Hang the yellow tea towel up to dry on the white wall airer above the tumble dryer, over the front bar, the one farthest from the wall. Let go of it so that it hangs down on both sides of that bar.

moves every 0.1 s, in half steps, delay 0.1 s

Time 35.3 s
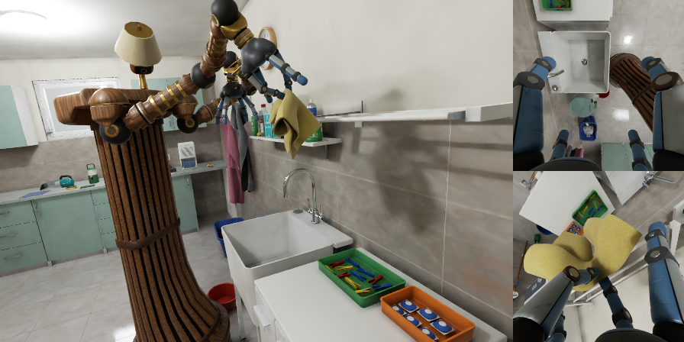C512 R523488465555583511576444533003t500490679i622500675m500513681r372500672e444454551 L474506584500600500458500409195t500610679i610500679m500390679r390500679e490456684

R496536498e503544490 L496536498e502542496
R496536498e503544490 L496536498e504544496
R496538498e503544490 L496538498e504544496
R496540498e503546492 L496540498e504544496
R496538498e503544492 L496538498e504544496
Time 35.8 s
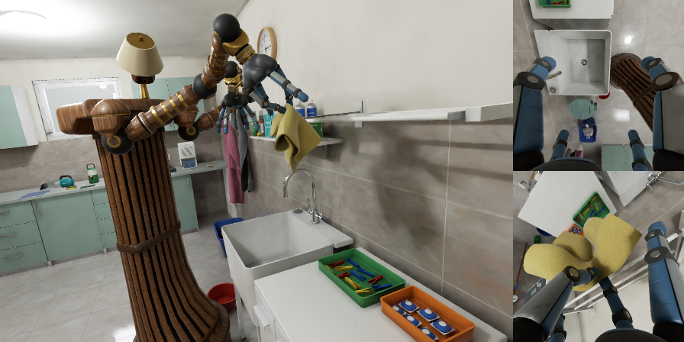C512 R523499465555582511576444533003t500490679i622500675m500513681r372500672e444465551 L474517584500600500458500409195t500610679i610500679m500390679r390500679e490467684

R494536499e503544492 L496538498e504544496
R494538501e503544492 L494538499e504544496
R496538500e503544490 L494536499e502542496
R496536498e503544490 L496536498e502544496
R496532498e503542488 L496532498e502542496
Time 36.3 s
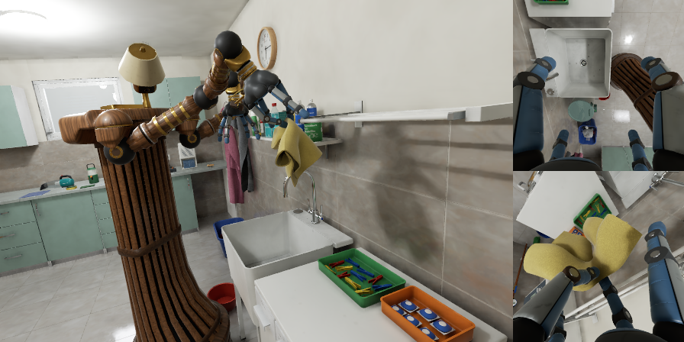C512 R523510466555583511576444533003t500490679i622500675m500513681r372500672e444476551 L474528584500600500458500409195t500610679i610500679m500390679r390500679e490478684

R496524498e501536488 L496524498e502536496
R496514498e503526490 L496516498e502524496
R494506499
hold
L496500500
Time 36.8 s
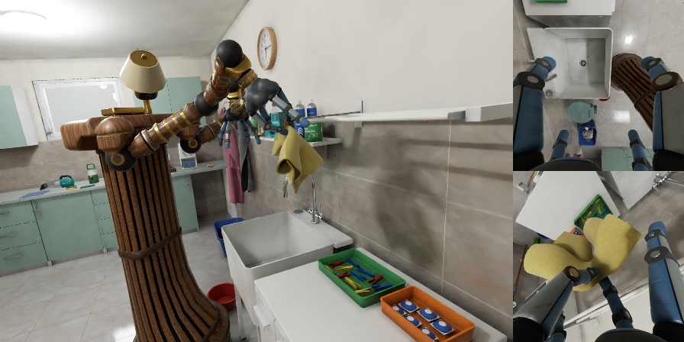C512 R523515465555582511576444533003t500490679i622500675m500513681r372500672e444483550 L474533584500600500458500409195t500610679i610500679m500390679r390500679e490485684

hold
hold
hold
hold
hold
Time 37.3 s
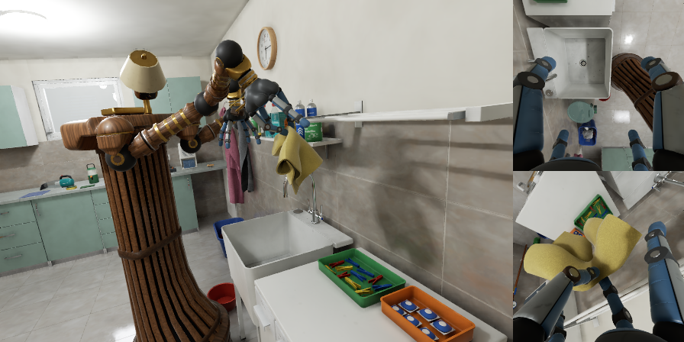C512 R523515465555582511576444533003t500490679i622500675m500513681r372500672e444483550 L474533584500600500458500409195t500610679i610500679m500390679r390500679e490485684

hold
R500510500
R504528504500500502500
R511554507500500504500
R515574509501500506500
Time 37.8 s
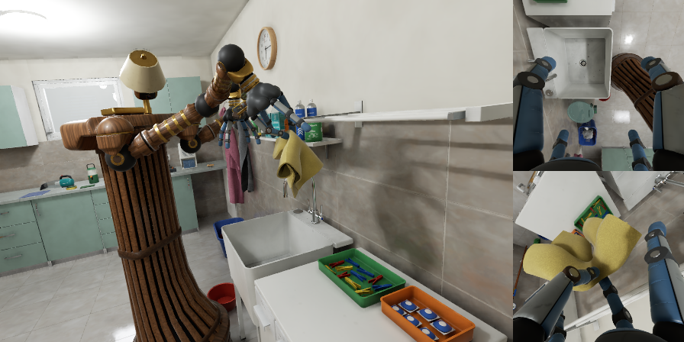C512 R524520466554583511577445533003t500490679i622500675m500513681r372500672e444485551 L474533584500600500458500409195t500610679i610500679m500390679r390500679e490485684

R519590510501500506500
R521598510501500508500
R521600510501500508500
R521600510501502506500e516546498
R521600512501502508500e507520493
